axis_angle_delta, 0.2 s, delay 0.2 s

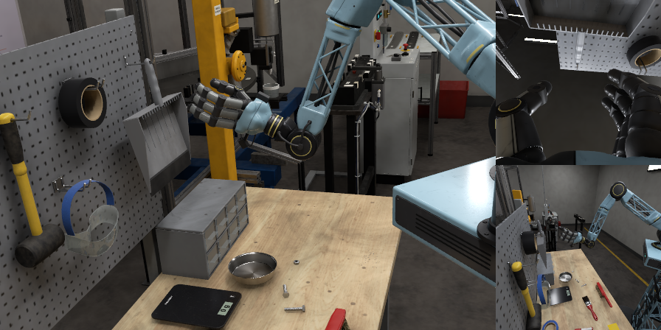R 789 335 1508, 60 65 46, -72 70 -5, 99, tips 0 -62 176, 30 60 178, 0 60 178, -30 60 178. Camera -595 848 1883, 85 -37 -37, -43 -90 -8

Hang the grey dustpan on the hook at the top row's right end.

done
